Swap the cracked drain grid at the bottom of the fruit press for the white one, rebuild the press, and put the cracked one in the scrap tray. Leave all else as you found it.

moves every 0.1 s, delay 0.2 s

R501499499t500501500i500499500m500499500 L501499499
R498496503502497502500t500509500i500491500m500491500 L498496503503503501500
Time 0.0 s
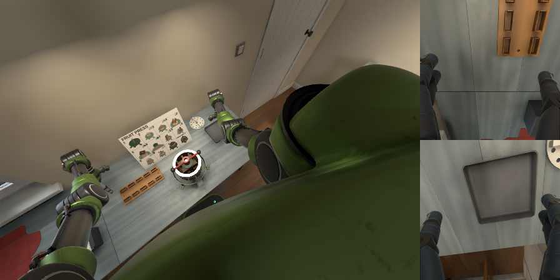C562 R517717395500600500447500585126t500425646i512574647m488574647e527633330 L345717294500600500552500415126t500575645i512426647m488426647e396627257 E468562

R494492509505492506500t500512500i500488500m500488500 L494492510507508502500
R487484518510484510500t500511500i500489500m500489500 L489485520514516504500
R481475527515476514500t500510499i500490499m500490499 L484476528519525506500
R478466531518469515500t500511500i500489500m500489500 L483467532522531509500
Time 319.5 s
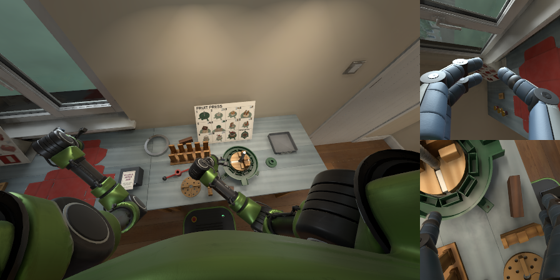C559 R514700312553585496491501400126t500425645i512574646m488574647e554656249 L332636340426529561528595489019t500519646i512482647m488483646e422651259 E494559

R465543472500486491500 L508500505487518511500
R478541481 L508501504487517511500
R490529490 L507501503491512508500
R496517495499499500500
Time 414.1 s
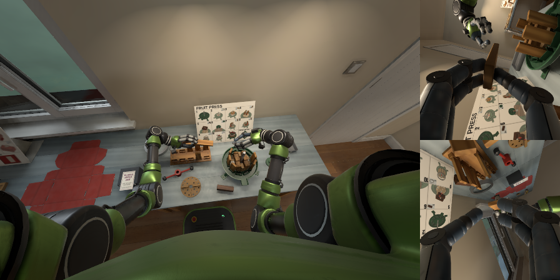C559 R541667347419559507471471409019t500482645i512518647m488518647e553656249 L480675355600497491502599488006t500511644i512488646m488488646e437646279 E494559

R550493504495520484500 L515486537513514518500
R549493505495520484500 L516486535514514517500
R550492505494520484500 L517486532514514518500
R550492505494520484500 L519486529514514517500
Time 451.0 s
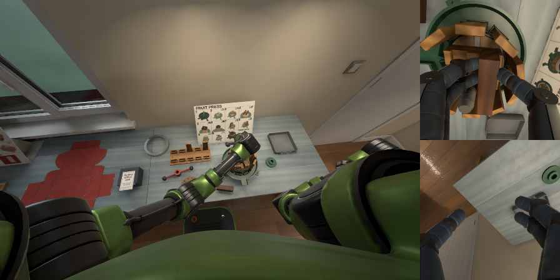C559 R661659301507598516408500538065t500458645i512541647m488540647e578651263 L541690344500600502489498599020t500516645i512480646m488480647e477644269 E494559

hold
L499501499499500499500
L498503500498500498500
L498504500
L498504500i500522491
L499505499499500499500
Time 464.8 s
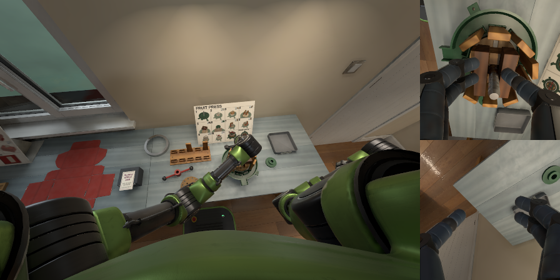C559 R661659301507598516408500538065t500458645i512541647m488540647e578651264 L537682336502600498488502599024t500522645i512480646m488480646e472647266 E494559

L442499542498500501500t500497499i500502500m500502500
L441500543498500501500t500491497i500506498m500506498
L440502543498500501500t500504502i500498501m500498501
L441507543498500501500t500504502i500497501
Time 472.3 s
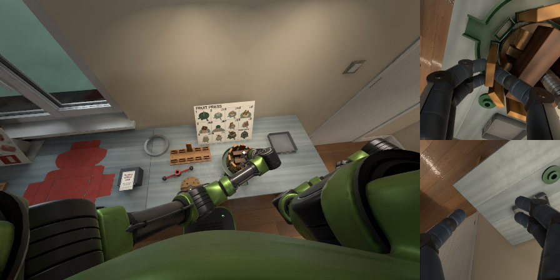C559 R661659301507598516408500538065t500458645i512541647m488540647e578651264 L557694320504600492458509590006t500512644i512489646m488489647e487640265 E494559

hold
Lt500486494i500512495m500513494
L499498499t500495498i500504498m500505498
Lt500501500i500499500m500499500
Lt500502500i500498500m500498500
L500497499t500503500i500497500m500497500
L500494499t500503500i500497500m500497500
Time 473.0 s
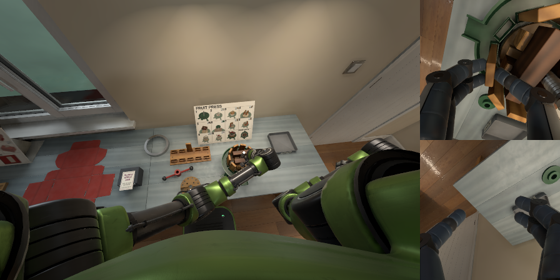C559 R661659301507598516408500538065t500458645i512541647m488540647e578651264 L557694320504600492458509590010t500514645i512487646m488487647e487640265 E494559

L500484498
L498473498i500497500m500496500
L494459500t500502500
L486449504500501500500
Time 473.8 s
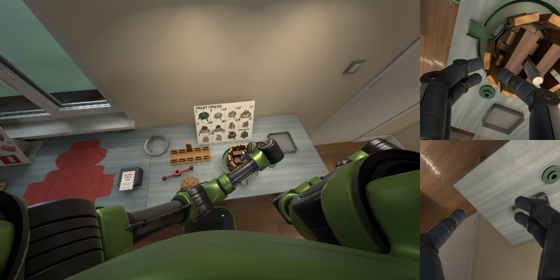C559 R661659301507598516408500538065t500458645i512541647m488540647e578651264 L550676323504600493460508591019t500519645i512483646m488482647e484642266 E494559

L432492533500507501500
L431498533500506500500
L431504533500507500500
L431507533500507500500
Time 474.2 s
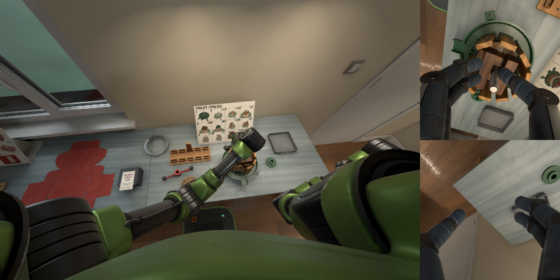C559 R661659301507598516408500538065t500458645i512541647m488540647e578651263 L531672333503600492467509594020t500519646i512483646m488482647e474646267 E494559

L431508532500507501500
L431508532501506501500
L431507532501506501500
L432507532501506500500
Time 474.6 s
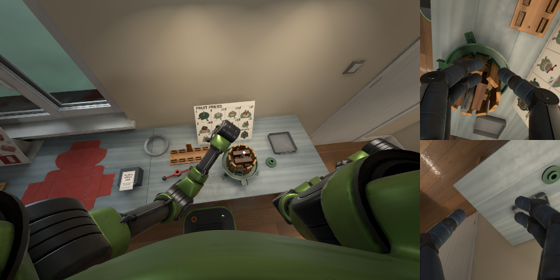C559 R661659301507598516408500538065t500458645i512541647m488540647e578651263 L510674344503600491473509596020t500519646i512483646m488482647e464649267 E494559

L432509532500507500500
L432511531500507500500
L432516531501507500500
L434522530501506500500
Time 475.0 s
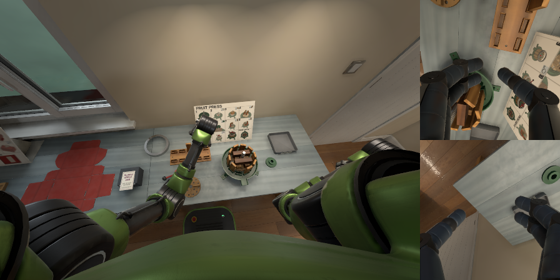C559 R662659301507598516408500538065t500458645i512541647m488540647e578651263 L489677354502600491480509598020t500519646i512483646m488482647e457650269 E494559

L439533528501506500500
L447543525501505501500
L460552519
L474557512501502500500
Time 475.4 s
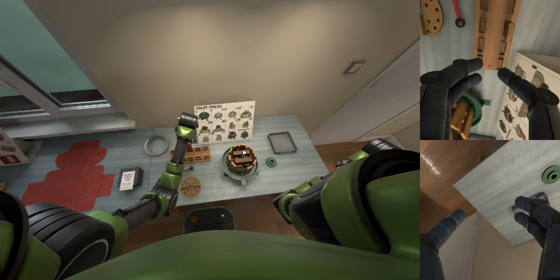C559 R662659301507598516408500538065t500458645i512541647m488540647e578651263 L470686364501600491487509599020t500519646i512483646m488482647e451650270 E494559

L486553505
L494543501
L498527499
hold
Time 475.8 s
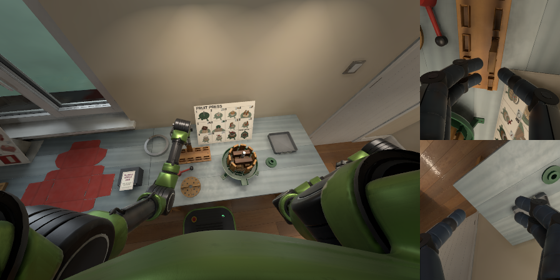C559 R662659301507598516408500538065t500458645i512541647m488540647e578651263 L464703367501600491489509599020t500519646i512483646m488482647e449650270 E494559

hold
hold
hold
hold
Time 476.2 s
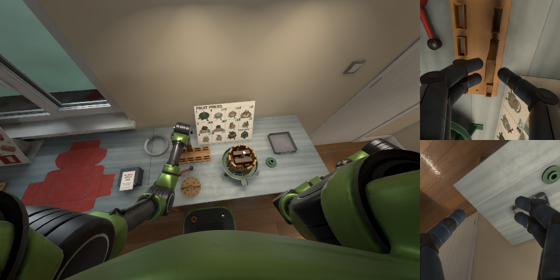C559 R662659301507598516408500538065t500458645i512541647m488540647e578651263 L463706367501600492489508599020t500519646i512483646m488482647e449651269 E494559

L498502498500500501500t500494500i500504501m500506500
L497503498
L497503498t500494500i500505500
Lt500494500i500506500m500506500
Lt500499500i500506500m500503500
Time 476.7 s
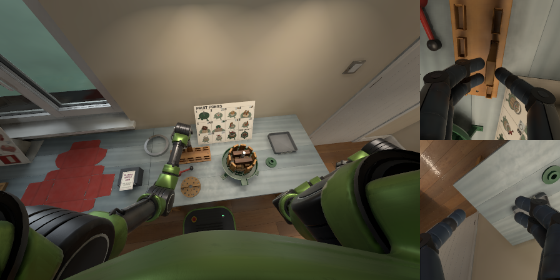C559 R662659301507598516408500538065t500458645i512541647m488540647e578651263 L463707367500600492489508599011t500514646i512486647m488487647e449651269 E494559

Lt500495498i500504499m500504499
L499499499t500487493i500509495m500510495
L499496499t500479489i500514492m500515492
L499485499t500478489i500516492m500516492
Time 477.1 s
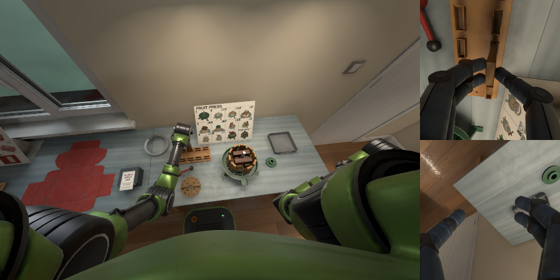C559 R662659301507598516408500538065t500458645i512541647m488540647e578651263 L463707367500600492489508599008t500513646i512488647m488488647e448651269 E494559

L500472499t500480490
L504459496500501500500
L511449491
L524447483500503500500
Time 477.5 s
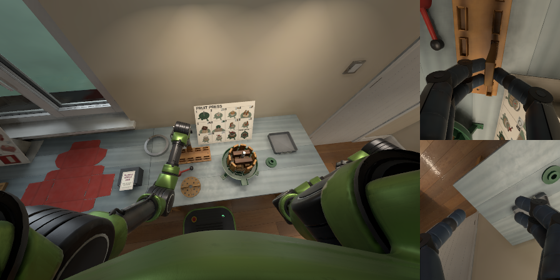C559 R662659301507598516408500538065t500458645i512541647m488540647e578651263 L463701367500600492489508599006t500511645i512488646m488488646e449651269 E494559

L536450476499504500500
L546456470499505500500
L551462467499506500500
L556467465499506499500
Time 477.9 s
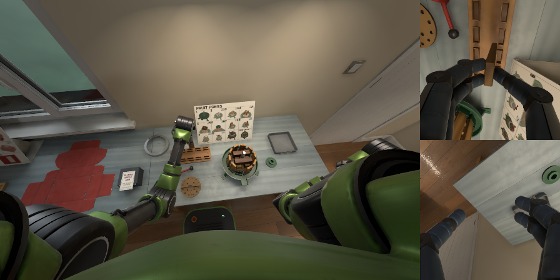C559 R662659301507598516408500538065t500458645i512541647m488540647e578651263 L473685361500600492492508599006t500511645i512488646m488488646e451651268 E494559

L558470465499507499500
L560471465500507499500
L560471465500507500500
L560471464500506500500
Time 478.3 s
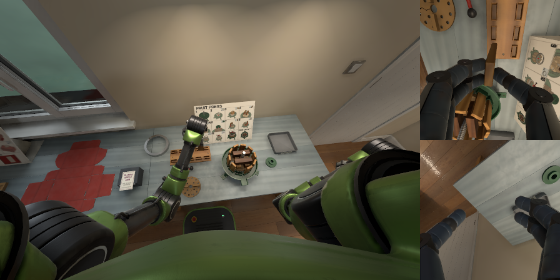C559 R662659301507598516408500538065t500458645i512541647m488540647e578651263 L490675351499600492499508600006t500511645i512488646m488488646e456651266 E494559

L560470463499506500500
L560469463499506499500
L561469463499507499500
L560470463500506499500
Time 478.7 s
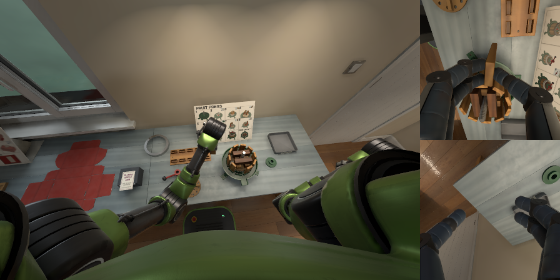C559 R662659301507598516408500538065t500458645i512541647m488540647e578651263 L509666340499600492506508599006t500511645i512488646m488488646e463650266 E494559

L561471463500507499500
L561474463500506500500
L560480464499507500500
L554494467500506500500
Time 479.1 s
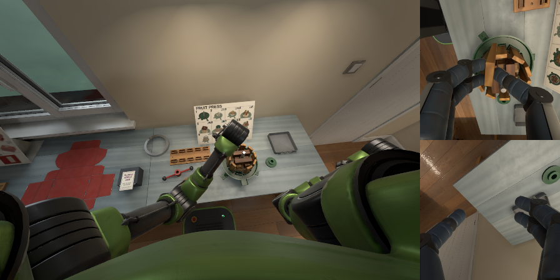C559 R661659301507598516408500538065t500458645i512541647m488540647e578651263 L528657328498600492513508599006t500511645i512488646m488488646e473647266 E494559

L546510471500505499500
L531534479500503499500
L516552488
L505565494
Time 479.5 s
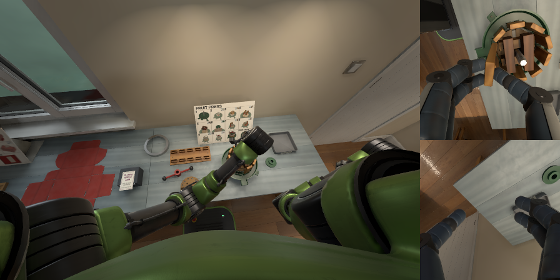C559 R661659301507598516408500538065t500458645i512541647m488540647e578651264 L543659320498600492519508598006t500511645i512488646m488488646e479645264 E494559

L499568497
L498561499
L498549499
L499531500
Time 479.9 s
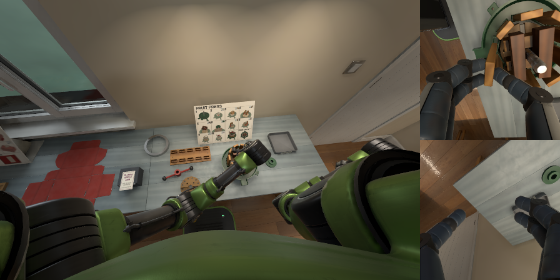C559 R661659301507598516408500538065t500458645i512541647m488540647e578651264 L545679318498600491519509598006t500511645i512488646m488488646e474648260 E494559

hold
hold
hold
hold
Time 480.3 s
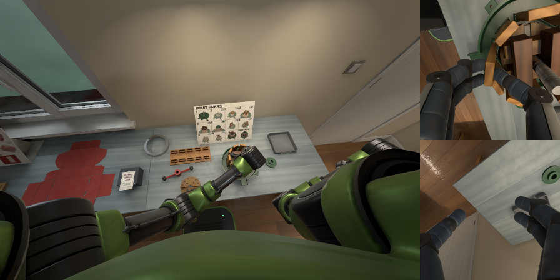C559 R661659301507598516408500538065t500458645i512541647m488540647e578651264 L545687319498600492519509598006t500511645i512488646m488488646e472649259 E494559

hold
L499500499
L499502500t500481491i500517492m500517492
L499505500500501501500
L500506500
L500506500
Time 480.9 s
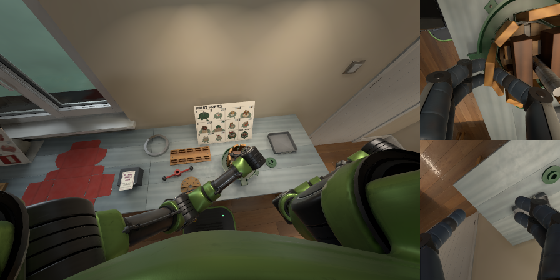C559 R661659301507598516408500538065t500458645i512541647m488540647e578651264 L545687319498600492519508598006t500511645i512488646m488488646e472649259 E494559

L500506500500500500500
L499506499
L499506498
L499507498
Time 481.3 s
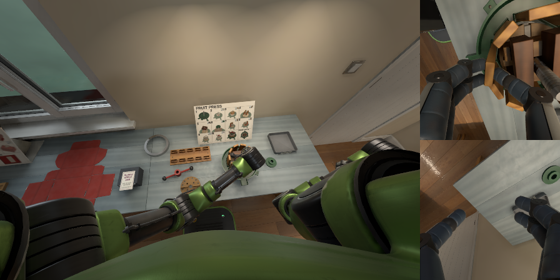C559 R661659301507598516408500538065t500458645i512541647m488540647e578651264 L545689319497600492520509598006t500511645i512488646m488488646e473649259 E494559

L499507498
L499507498
L499507499
L499507499
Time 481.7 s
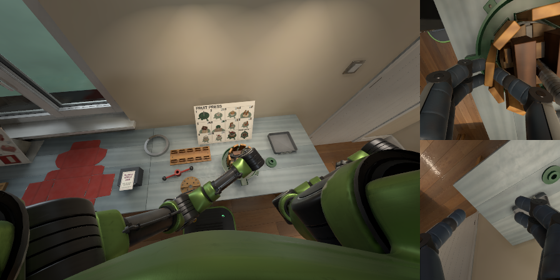C559 R661659301507598516408500538065t500458645i512541647m488540647e578651264 L545692319497600491520509598006t500511645i512488646m488488646e472649259 E494559

L499507499
L499505499
L499503499
hold
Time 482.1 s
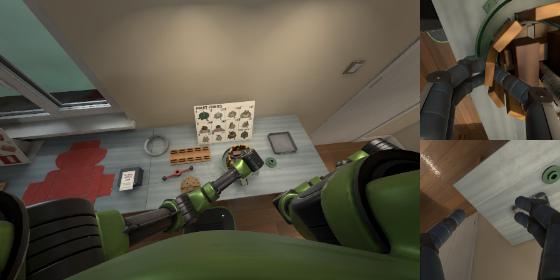C559 R661659301507598516408500538065t500458645i512541647m488540647e578651264 L545694319497600491520509598006t500511645i512488646m488488646e472649259 E494559

hold
hold
R491508506499495501500 Lt500486494i500513495m500513495
R482517514499490501500 L500498499t500495498i500504498m500505498
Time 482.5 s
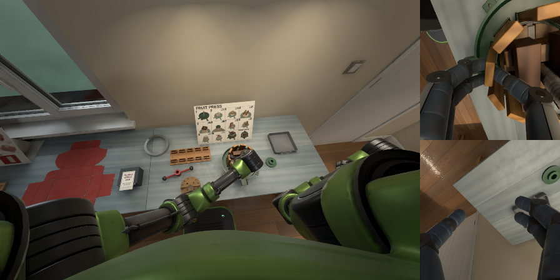C559 R661659301507598516408500538065t500458645i512541647m488540647e578651264 L545695319497600491520509598006t500511645i512488646m488488646e472649258 E494559

R471530523498484501500 Lt500501500i500499500m500499500
R463538529497479501500 Lt500502500i500498500m500498500
R458544533496476501500 L499498499t500503500i500497500m500497500
R455546535496475502500 L499495499t500504500i500496500m500496500
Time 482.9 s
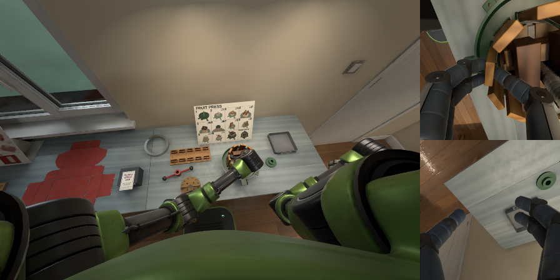C559 R655667307504599515403500525065t500458645i512541647m488540647e572653262 L545695319497600491520509598010t500513645i512486647m488486647e472649259 E494559

R454548535496474501500 L499485499
R453550536496474501500 L499473499t500503500i500498500
R453550536497474501500 L495458500500499500500t500502500
R452550536497474501500 L487449501500497500500
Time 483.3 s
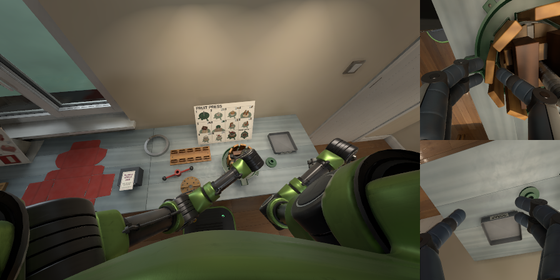C559 R641682318499600510400499498065t500458645i512541647m488540647e563655259 L546691319498600492520509598017t500517645i512483647m488483647e472649259 E494559

R453549535497474500500 L472446504500493499500t500501500
R454548535496474500500 L456449507500488499500
R454548534496475499500 L441459509500484498500
R453548533497475499500 L432470510501482498500
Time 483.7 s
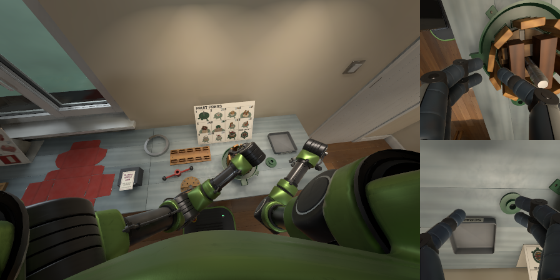C559 R627697330496600504405498470065t500458645i512541647m488540647e558655256 L539676320499600492514508599019t500518645i512483647m488482647e471649260 E494559

R456551531497477499500 L428480510501481498500
R462553527498479499500 L426486509501480498500
R472551520498485499500 L425490509501479498500
R483544511500491500500 L424492510501479499500
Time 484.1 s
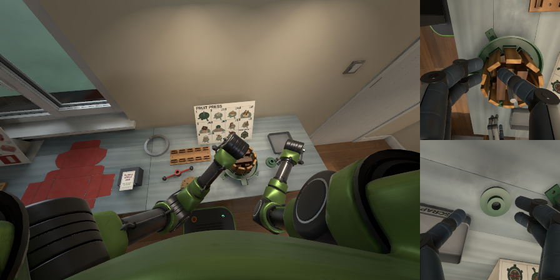C559 R614713340497600499415497447065t500458645i512541647m488540647e557655257 L519667324504600493495507600019t500519645i512483647m488482647e463652258 E494559

R491530505500496500500 L424494510502479499500
L424495510502479499500
L425496510502479499500
L425495510502479499500
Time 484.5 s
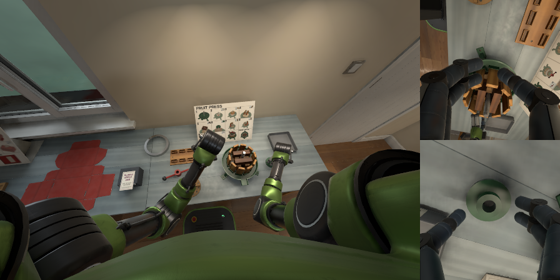C559 R609725343497600497420496441065t500458645i512541647m488540647e557655258 L496665328507600496473506596019t500519645i512483647m488482647e453654253 E494559

L424495510502479499500
L422495510502479499500
L422496511503479499500
L423496511503479500500
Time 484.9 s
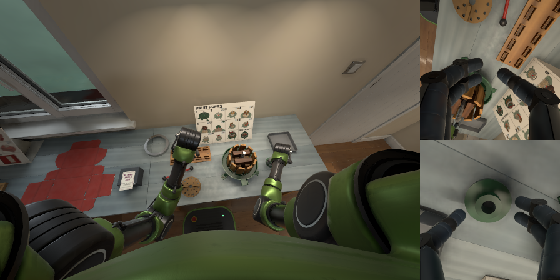C559 R609725343497600498420496441065t500458645i512541647m488540647e558655258 L473664331510599499452505587019t500519645i512483647m488482647e448655250 E494559

L425496511503479500500
L426495510503479500500
L426495509503479500500
L426495510503479500500
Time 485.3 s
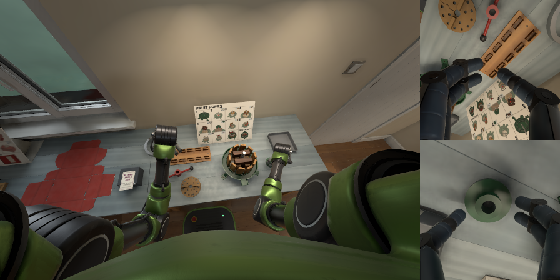C559 R609725343497600498420496441065t500458645i512541647m488540647e558655258 L449663335511599504434504575019t500519645i512483647m488482647e445655249 E494559

L425496510503479500500
L423496511503479501500
L422495511503479501500
L422495512503478501500
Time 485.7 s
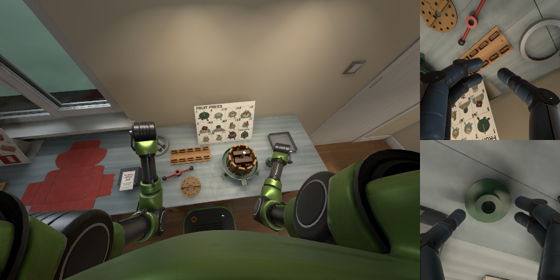C559 R609725343497600498420496441065t500458645i512541647m488540647e558655258 L426661339510599510419503558019t500519645i512483647m488482647e442655253 E494559

L423494513503478501500
L425494513503479501500
L434495511502482501500
L447496508502485501500
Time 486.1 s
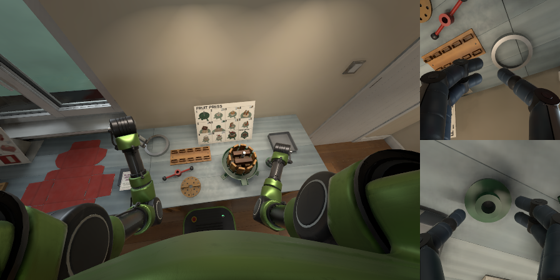C559 R610725343497600498420496441065t500458645i512541647m488540647e558655258 L403660343507599515408501538019t500519645i512483647m488482647e436653260 E494559

L466497505
L482497502
hold
hold
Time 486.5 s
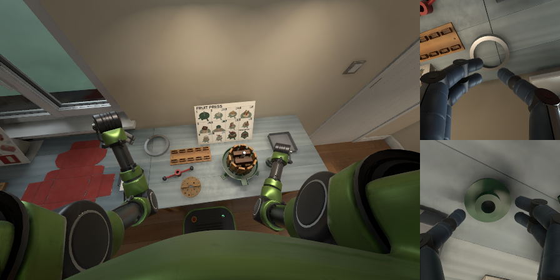C559 R610725343497600498420496441065t500458645i512541647m488540647e558655258 L390659346505598517403501526019t500519645i512483647m488482647e432651265 E494559

hold
L500500499
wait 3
R501499499 L501500499
hold
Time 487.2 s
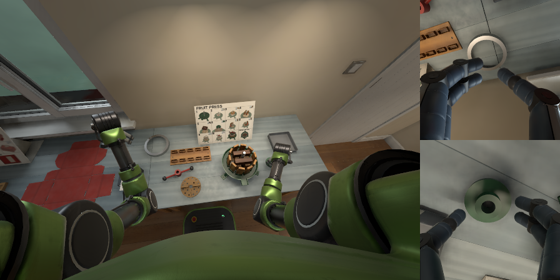C559 R610725343497600498420496441065t500458645i512541647m488540647e558655258 L389659346505598517403500526019t500519645i512483647m488482647e432651265 E494559

hold
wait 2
R501506500t500505500i500495500m500495500
R501512501501499500500
R500514501t500505500i500495500m500495500
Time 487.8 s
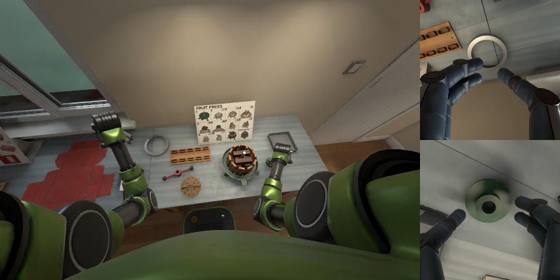C559 R610725343497600498420496441064t500459645i512540647m488540647e558655258 L389659346505598517403500526019t500519645i512483647m488482647e432651265 E494559

R500513500t500505500i500495500m500495500
R500508500t500505500i500495500m500495500
R500505499t500505500i500495500m500495500
Rt500505500i500495500m500495500
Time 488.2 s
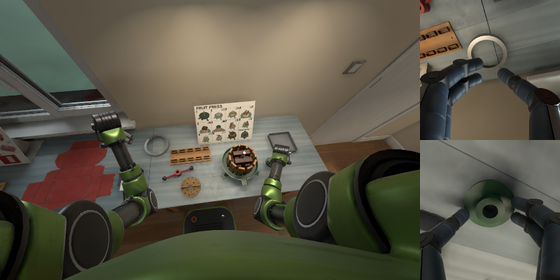C559 R610730343497600498420497440052t500465646i512534647m488534647e558655259 L389659346505598517403500526019t500519645i512483647m488482647e432651265 E494559

Rt500505500i500495500m500495500
Rt500505500i500495500m500495500
Rt500505500i500495500m500495500
Rt500505500i500495500m500495500
